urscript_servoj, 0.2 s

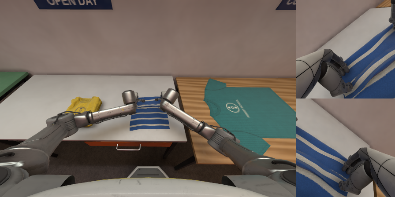R joints 28 24 -47 98 7 -76 56, 643 -121 837, 0 0 -100, 100 0 0, 27, tips 15 29 134, 25 73 135, 6 73 135, -11 73 131. L joints 40 34 -67 100 13 -74 77, 634 100 837, 0 0 -100, -100 -1 0, 28, tips 15 -29 134, 25 -73 135, 7 -73 135, -11 -74 131. Torso joints 807. Base. Head 0 50. Camera 132 0 1501, 64 0 -77, 0 -100 0
servoj([0.4943, 0.4257, -0.8163, 1.7069, 0.1242, -1.3217, 0.9818]) # right
rq_move(188) # right
set_thumb([0.015, 0.029, 0.134]) # right
set_index([0.025, 0.073, 0.135]) # right
set_middle([0.006, 0.073, 0.135]) # right
set_ring([-0.011, 0.073, 0.131]) # right
servoj([0.6974, 0.5871, -1.1682, 1.7516, 0.2273, -1.2854, 1.3432]) # left
rq_move(187) # left
set_thumb([0.015, -0.029, 0.134]) # left
set_index([0.025, -0.073, 0.135]) # left
set_middle([0.007, -0.073, 0.135]) # left
set_ring([-0.011, -0.074, 0.131]) # left
set_torso([0.807])
set_base([0.000, 0.000, 0.0000])
set_head([0.0013, 0.8736])

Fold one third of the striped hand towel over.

servoj([0.4878, 0.4261, -0.8182, 1.7119, 0.1186, -1.3218, 0.9841]) # right
rq_move(174) # right
set_thumb([0.015, 0.025, 0.134]) # right
set_index([0.025, 0.077, 0.135]) # right
set_middle([0.007, 0.076, 0.135]) # right
set_ring([-0.011, 0.076, 0.131]) # right
servoj([0.6899, 0.5882, -1.1700, 1.7594, 0.2192, -1.2887, 1.3470]) # left
rq_move(170) # left
set_thumb([0.014, -0.023, 0.135]) # left
set_index([0.025, -0.076, 0.135]) # left
set_middle([0.007, -0.076, 0.135]) # left
set_ring([-0.011, -0.076, 0.131]) # left
